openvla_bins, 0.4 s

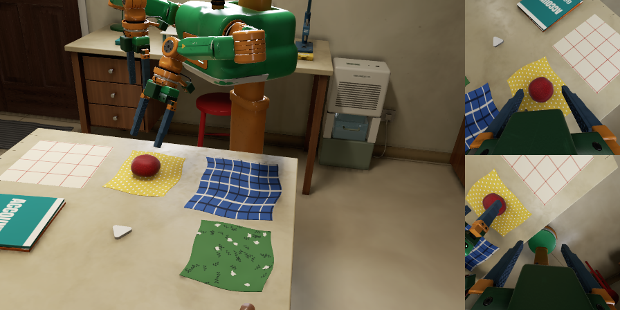R -260 -198 1184, -5 87 48, -58 -42 70, 80. L -217 -46 1068, -35 93 12, -76 -35 54, 80. Camera 583, 5 -88 -48

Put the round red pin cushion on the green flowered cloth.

128 128 128 128 128 128 255 128 136 131 128 128 128 255
